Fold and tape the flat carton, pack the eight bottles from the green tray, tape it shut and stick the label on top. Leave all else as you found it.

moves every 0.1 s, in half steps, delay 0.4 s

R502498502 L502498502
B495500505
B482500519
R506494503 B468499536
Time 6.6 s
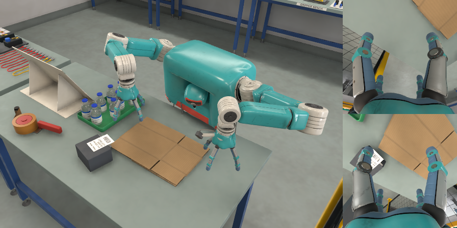C538 R458687493500600500570500429126t500427623i572500623m500572623r428500623e439647562 L546700439501600500430500572126t500573623i573500623m500427623r427500623e617658444

R511490506 L511492508 B457499549
L506494503 B452500555
B454502556
L498500498 B464503551
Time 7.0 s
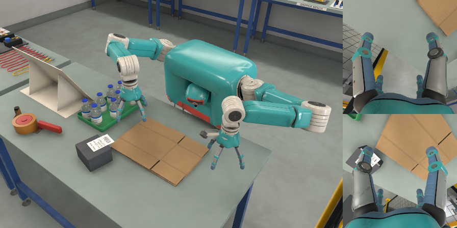C538 R464688494500600500572500431126t500427623i572500623m500572623r428500623e442647563 L553700443501600501428500569126t500573623i573500623m500427623r427500623e622658449

B479504543
hold
L497500495
R496498501 L494498499
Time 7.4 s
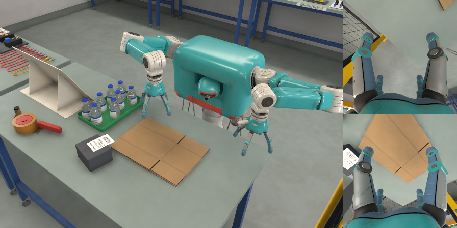C538 R487687501500600500580500440126t500427623i572500623m500572623r428500623e456647565 L581699460500600500420500561126t500573623i573500623m500427623r427500623e648658473

hold
hold
hold
hold
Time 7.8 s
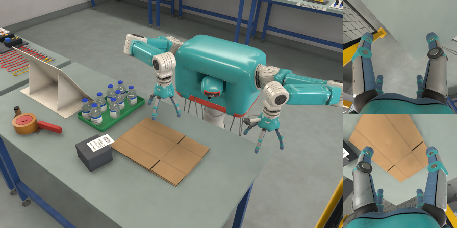C538 R494688498500600500583500445126t500427623i572500623m500572623r428500623e461647562 L590700464501600501417500555126t500573623i573500623m500427623r427500623e659658484

hold
hold
B500500500
hold
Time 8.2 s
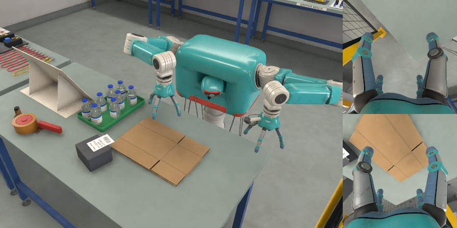C538 R494687498500600500583500445126t500427623i572500623m500572623r428500623e461647562 L591700464501600501417500555126t500573623i573500623m500427623r427500623e659658484

Re498498500 Le500496500
hold
R500500502e498494500 L500500502e502490500
Re496492501 Le502486500
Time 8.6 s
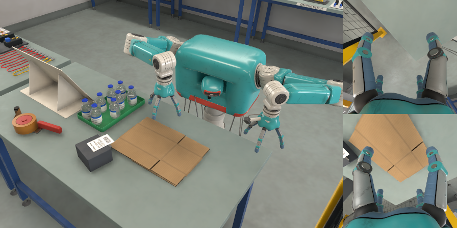C538 R494687499500600500583500445126t500427623i572500623m500572623r428500623e461647562 L591700464501600501417500555126t500573623i573500623m500427623r427500623e659658484

Re496488501 Le502484500
Re498488500 Le502484500
R502498500e498488500 Le502482500
Re496488499 Le502480500
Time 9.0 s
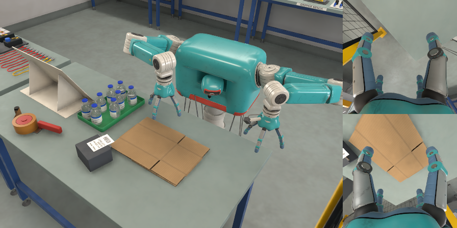C538 R494687499500600500584500445126t500427623i572500623m500572623r428500623e461646562 L591700464501600501417500555126t500573623i573500623m500427623r427500623e659657484

Re496486499 Le502478500
Re496484501 Le502478500
Re496482501 Le502476500
Re496480499 L502498500e500474498
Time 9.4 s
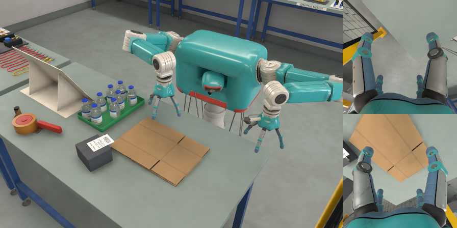C538 R494687498500600500583500445126t500427623i572500623m500572623r428500623e460643562 L591700464501600501417500555126t500573623i573500623m500427623r427500623e660653484

Re496480499 Le500474498
R502498502e496480499 Le500472498
Re496480499 Le498472498
Re496480499 L500498502e498472498
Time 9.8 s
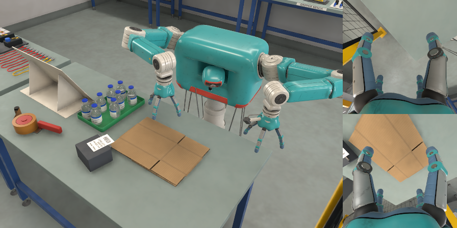C538 R494687498500600500584500445126t500427623i572500623m500572623r428500623e459640562 L591700464501600501417500555126t500573623i573500623m500427623r427500623e660648484

Re498480500 Le499474496
Re498480498 Le499474496
Re498480498 Le499472496
Re498478498 Le497472495
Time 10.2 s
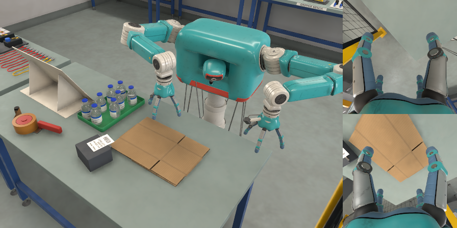C538 R494687498500600500583500445126t500427623i572500623m500572623r428500623e459635562 L591700464501600501417500555126t500573623i573500623m500427623r427500623e660642484

Re498478498 L500498500e497472495
R502498502e498478498 Le497472495
Re500480498 Le495474495
Re500482498 Le497478495
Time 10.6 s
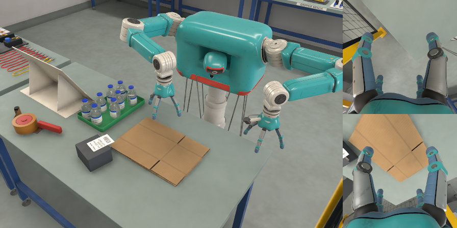C538 R494687498500600500584500445126t500427623i572500623m500572623r428500623e458630562 L591700464501600501417500555126t500573623i573500623m500427623r427500623e660636483

Re500482498 Le497478495
Re500480498 Le495476495
Re502480498 Le495474493
Re503480496 Le493476495
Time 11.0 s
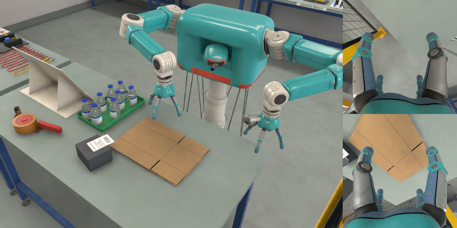C538 R494688499500600500584500445126t500427623i572500623m500572623r428500623e458626561 L591700464501600501417500555126t500573623i573500623m500427623r427500623e659630482

Re503480496 Le493478495
R500496502e502480498 Le493478495
Re502480498 Le493478495
Re505484497 Le492480497
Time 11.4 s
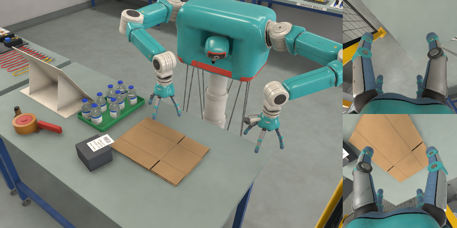C538 R494688498500600500584500445126t500427623i572500623m500572623r428500623e458621561 L591700464501600501417500555126t500573623i573500623m500427623r427500623e657624481

Re504486499 Le493482495
Re504488499 Le494486497
Re504488499 Le494488497
Re504488499 Le496488497
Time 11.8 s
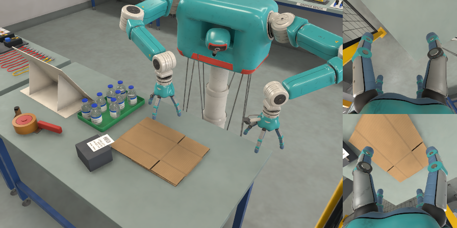C538 R494687499500600500583500445126t500427623i572500623m500572623r428500623e459617560 L591700464501600501417500555126t500573623i573500623m500427623r427500623e656619480

Re502492498 Le494492499
R502494502e502492498 Le496492499
Re502492498 L500494502e496490499
Le498494500
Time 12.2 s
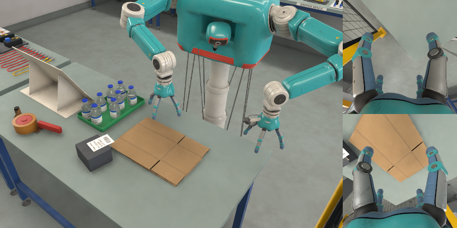C538 R494687498500600500584500445126t500427623i572500623m500572623r428500623e460614560 L591700464500600501417500555126t500573623i573500623m500427623r427500623e655616479

hold
hold
Re502498500 Le498496498
hold
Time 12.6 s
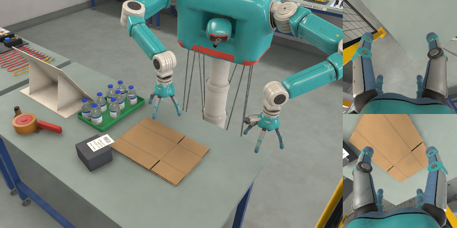C538 R494687499500600500584500445126t500427623i572500623m500572623r428500623e460612559 L591700464500600501417500555126t500573623i573500623m500427623r427500623e654614479

hold
hold
hold
hold
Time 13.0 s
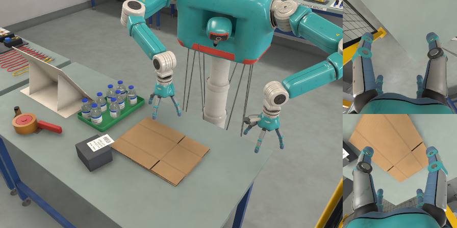C538 R494687498500600500584500445126t500427623i572500623m500572623r428500623e461611559 L591700464500600501417500555126t500573623i573500623m500427623r427500623e653613479

R502498502500502498500
R501504506499504494500
R501510510500508488500e479530519
R498516516501514482500e472548526
R491520519499518478500e465556535
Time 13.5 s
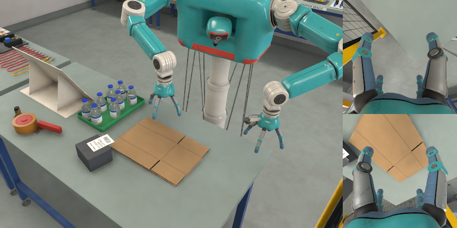C538 R494687499500600500584500445126t500427623i572500623m500572623r428500623e461611559 L591700464500600501417500555126t500573623i573500623m500427623r427500623e653613479

R485522522497522475500e461566545
R474524525497526475500e460568557
R462526529497532475500e460572567
R449528533497536475500e465578574
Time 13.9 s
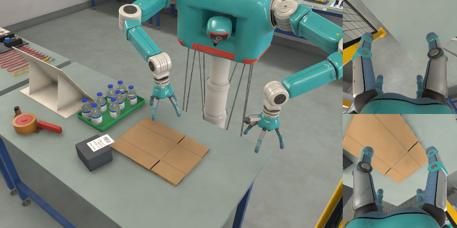C538 R494691501511599499578491438126t500427623i572500623m500572623r428500623e457617563 L591700464500600501417500555126t500573623i573500623m500427623r427500623e653613479

R436530537499538480500e468572586
R427530542498538484500e474564587
R422530550498538486500e479560592
R422528554499536490500e485550589
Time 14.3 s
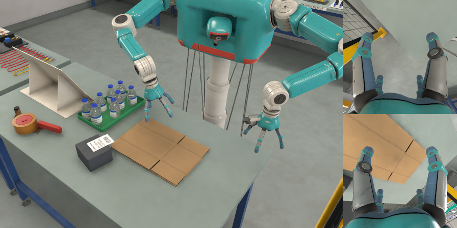C538 R489696505527596494563478426126t500427623i572500623m500572623r428500623e448632575 L591700464500600501417500555126t500573623i573500623m500427623r427500623e653613479

R423526556501534494500e489540581
R432522553503530496500e492530572
R443518546502524498500e496522558
R457512534500516500500e498514542
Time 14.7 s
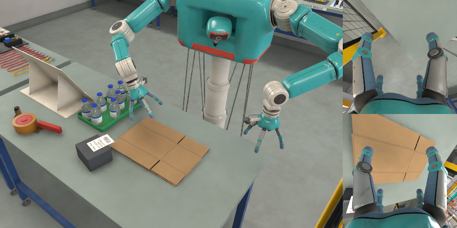C538 R471703515537591482533470411126t500427623i572500623m500572623r428500623e442646594 L591700464500600501417500555126t500573623i573500623m500427623r427500623e653613479

R475506523500510500500e500508526
R490502511e500504512
R497498504e500502502
hold
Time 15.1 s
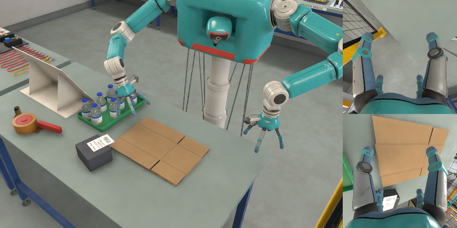C538 R457708526535591476512470405126t500427623i572500623m500572623r428500623e441653610 L591700464500600501417500555126t500573623i573500623m500427623r427500623e653613479

hold
hold
hold
R502496500
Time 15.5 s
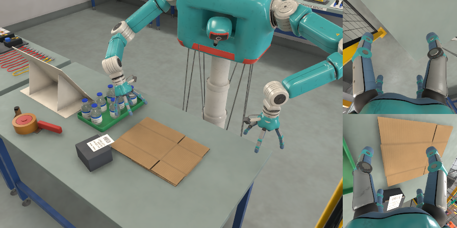C538 R455709528534591475510470405126t500427623i572500623m500572623r428500623e441654614 L591700464500600501417500555126t500573623i573500623m500427623r427500623e653613479

R502494502
hold
hold
hold
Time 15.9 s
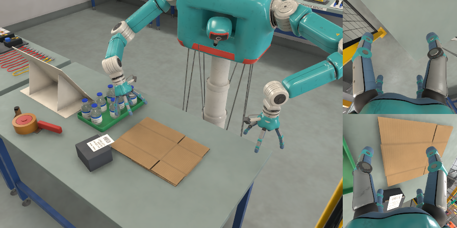C538 R455709528534591475510470405126t500427623i572500623m500572623r428500623e441654614 L591700464500600501417500555126t500573623i573500623m500427623r427500623e653613479

L500498502
L493498507501498504500
L482500514507498509500
L471502522510498514500
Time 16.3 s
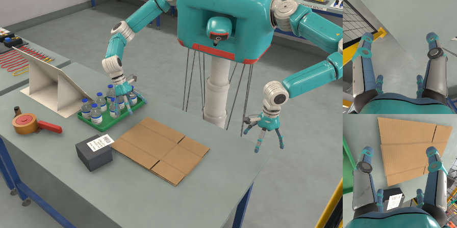C538 R455709528534591475510470405126t500427623i572500623m500572623r428500623e440654614 L591700464500600501417500555126t500573623i573500623m500427623r427500623e653613479

L460502529514496518500e492506497
L449500535517492525500e490508497
L438498540520490529500e490510497
L429494547524488534500e488514496
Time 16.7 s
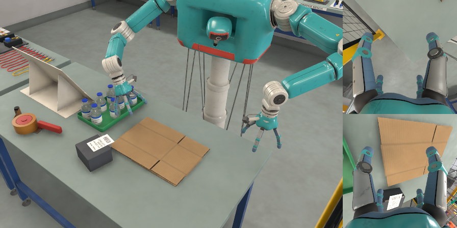C538 R455709528534591475510470405126t500427623i572500623m500572623r428500623e440654614 L588700466496600504416495554126t500573623i573500623m500427623r427500623e653614479

L421486547525484536500e488514496
L413478544529480540500e486516496
L408470539530474543500e488522498
L404464533532468543500e484524498
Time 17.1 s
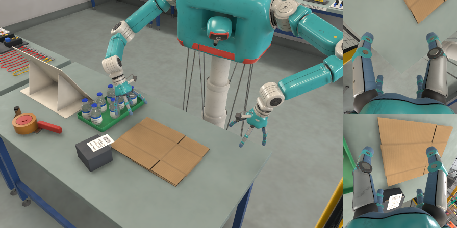C538 R455709528534591475510470405126t500427623i572500623m500572623r428500623e441654614 L575700475477596517416472547126t500573623i573500623m500427623r427500623e651616478

L406458523532462543500e482524497
L410454508532456543500e482522497
L414454492533450541500e482528499
L423458475533446535500e482532501
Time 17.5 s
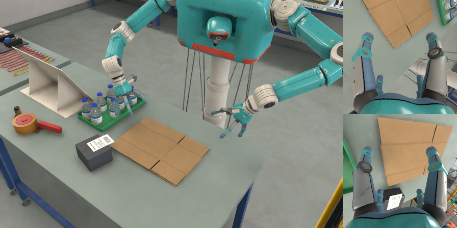C538 R455709528534591475510470405126t500427623i572500623m500572623r428500623e441654614 L555695484446579529424439523126t500573623i573500623m500427623r427500623e648619477

L435466463534440529500
L451480449533434523500e480528501
L466496441534430517500
L485516435535428509500
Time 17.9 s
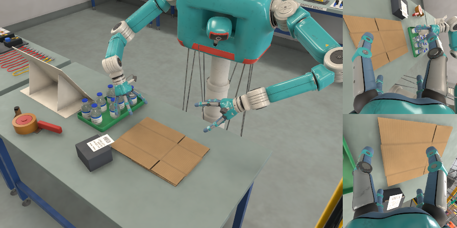C538 R455709528534591475510470405126t500427623i572500623m500572623r428500623e440654614 L537687485420555523442420487126t500573623i573500623m500427623r427500623e644624477

L501530436536426501500e477532505
L512544441539424493500e473534506
L521552454544424490500e469530506
L527552469548426489500e465528505
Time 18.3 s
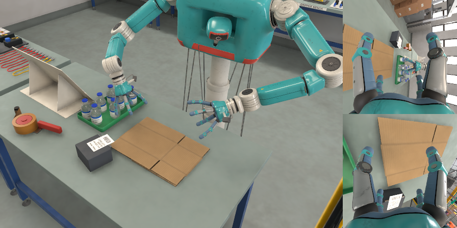C538 R455709528534591475510470405126t500427623i572500623m500572623r428500623e440654614 L525682473408537491474421444126t500573623i573500623m500427623r427500623e639631477

L530552486551430485500e463526505
L532550504551436483500e463522505
L533548523549440481500e461520505
L537544542548444476500
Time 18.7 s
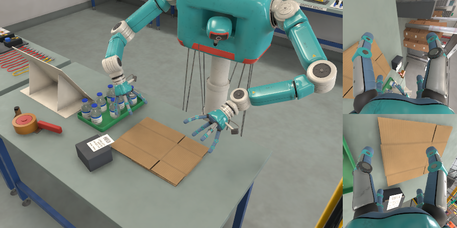C538 R455709528534591475510470405126t500427623i572500623m500572623r428500623e440654614 L528694458428551452517446417126t500573623i573500623m500427623r427500623e633637478

L537538556546450474500
L535530564544458472500
L535520568540464471500
L534510571536470471500
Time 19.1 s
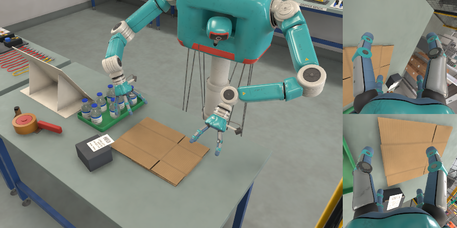C538 R455709528534591475510470405126t500427623i572500623m500572623r428500623e441654614 L536706460462578450552473419126t500573623i573500623m500427623r427500623e625642479

L530502571534474471500
L527496566532480472500
L524490558528484476500
L521488551523488479500
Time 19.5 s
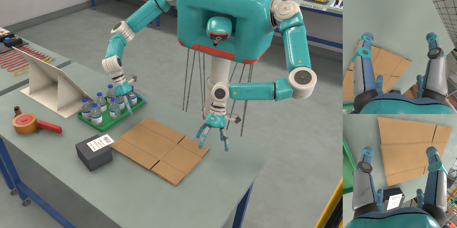C538 R455709528534591475510470405126t500427623i572500623m500572623r428500623e440654614 L543712473490594468569484430126t500573623i573500623m500427623r427500623e618646481

L518486545519492480500
L515486536516494484500
L511488526512496490500
L506492515507498493500
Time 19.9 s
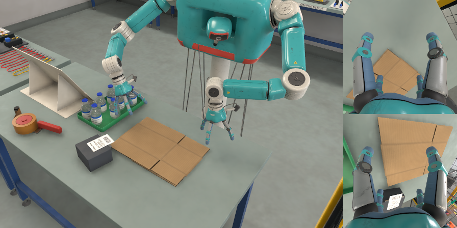C538 R455709528534591475510470405126t500427623i572500623m500572623r428500623e440654614 L550712487513599491577484438126t500573623i573500623m500427623r427500623e613648482

L503496508
hold
hold
hold
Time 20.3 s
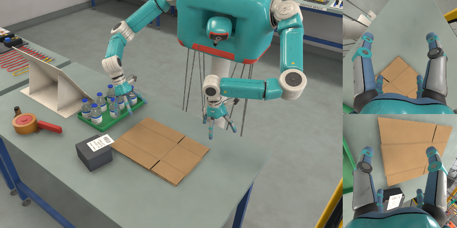C538 R455709528534591475510470405126t500427623i572500623m500572623r428500623e440654614 L553709496525597504578482440126t500573623i573500623m500427623r427500623e611649483

hold
L502496500
hold
L502496502
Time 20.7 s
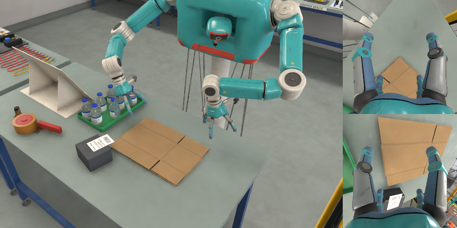C538 R455709528534591475510470405126t500427623i572500623m500572623r428500623e440654614 L554709497527596505578482440126t500573623i573500623m500427623r427500623e610649483

L502496502
hold
hold
R502526502t500504500i496500500m500496500r504500500 L500538502t500496500i496500500m500504500r504500500
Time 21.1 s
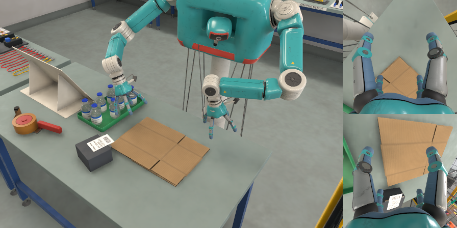C538 R455709528534591475510470405126t500427623i572500623m500572623r428500623e440654614 L554709496527596505578482440126t500573623i573500623m500427623r427500623e610649483

R502550502t500512500i488500500m500488500r512500500 L500572502t500488500i488500500m500512500r512500500
R504542503500502500500t500512500 L502560502t500488500i488500500m500512500r512500500
R502518500t500510499i490500499m500490499r510500499 L502526500500502500500t500490500i489500500m500511500r511500500
Rt500506499i490500499m500490499r510500499 L502506500t500494500i489500500m500511500r511500500
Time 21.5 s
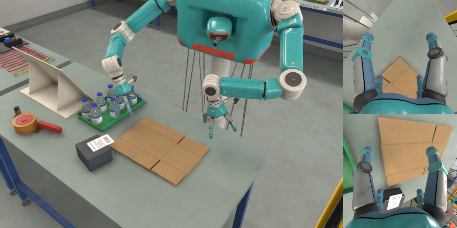C538 R455709528534591475510470405126t500428623i572500623m500572623r428500623e440654614 L554710496526596505578482440126t500573623i573500623m500427623r427500623e610649483

Rt500505500i489500500m500489500r511500500 Lt500495500i490500500m500510500r511500500
Rt500505500i495500500m500495500r505500500 L500498502t500495500i496500500m500504500r504500500
Rt500506500i495500500m500494500r506500500 Lt500494500i496500500m500504500r504500500
Rt500507500i495500500m500495500r505500500 Lt500500501i494500500m500506500r506500500
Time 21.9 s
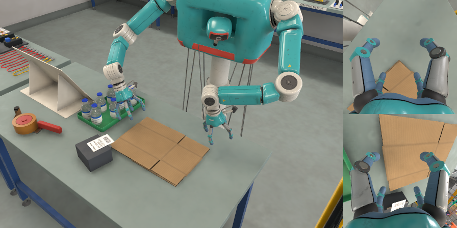C538 R455717528534591475509470405103t500442623i558500623m500558623r442500623e443657613 L554721496527596506577482439104t500559624i558500624m500442624r442500624e609653486

Rt500501501i491500500m500492500r508500500 Lt500487500i474500496m500526496r526500496
Rt500514499i473500495m500473495r527500495 Lt500497500i499500500m500501500r500500499
Rt500502500i499500500m500499500r501500500 Lt500490498i492500499m500508499r508500499
Rt500501500i507500501m500507501r493500501 Lt500504499i512500501m500488501r488500501
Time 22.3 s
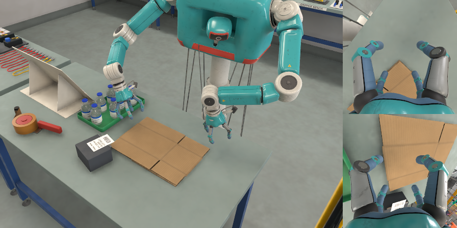C538 R455717528534591475509470405088t500448623i550500623m500550623r450500623e443657613 L554721497527596505577482439090t500552624i551500624m500449624r449500624e609653486

Rt500496500
Rm500506500 Lt500505500
hold
Lt500486500i486500500m500487500r487500500
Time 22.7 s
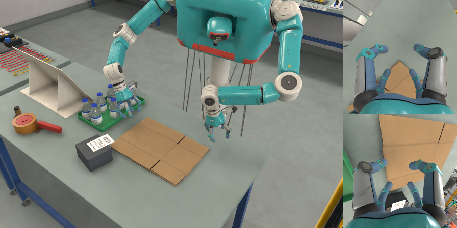C538 R455717528534591475509470405063t500457623i534500621m500534622r466500622e443657613 L554721497527596506577482439073t500546624i541500623m500459623r459500623e609653486

Lt500480502i490500503m500488500r488500500
Lt500481502i485500500m500480496r480500496
Lt500473494i481500496m500480494r480500494
Lt500470488i480500495m500480493r480500493
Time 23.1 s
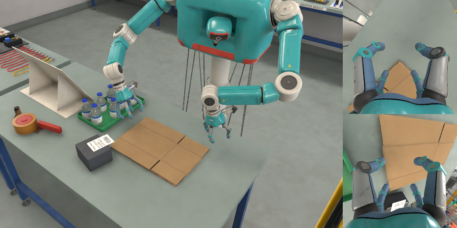C538 R455717528534591475509470405079t500453623i546500624m500546623r453500624e443657613 L554721497527596506577482439084t500549623i548500623m500451623r451500623e609653486

Lt500472486i481500493m500483492r483500493
Lt500477486i483500493m500487494r487500494
Lt500481486i485500493m500490495r490500495
Lt500484487i487500494m500493497r493500496
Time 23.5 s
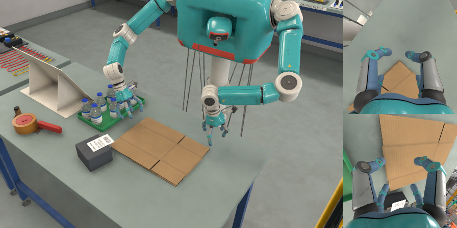C538 R455717528534591475509470405080t500453623i547500624m500546623r453500624e443657613 L554721497527596505577482439076t500518622i528500623m500429620r429500620e609653486

Li488500495m500494497r494500497
Li488500494m500494497r494500497
Li489500494m500494497r494500497
Li490500494m500494496r494500497
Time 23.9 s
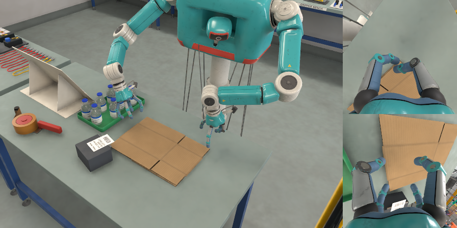C538 R455717528534591475509470405080t500453623i547500624m500546623r453500624e443657613 L554721497527596505577482439062t500488604i508500615m500413613r413500613e609653486

R502508500 L502508500i493500495r495500496
R502538500 L502538500i496500497
R502566500 L500566502m500499499
R502578500 L500578502
